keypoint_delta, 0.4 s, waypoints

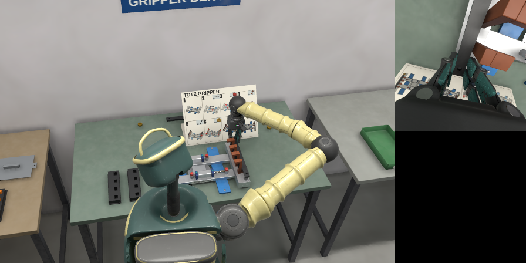R 220 1467 1523, 1 100 0, -98 1 -19, 24. Base. Camera 1568, 1 68 73, 100 -2 0

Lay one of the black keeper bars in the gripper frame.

R499501500492500497510500501 B500500500
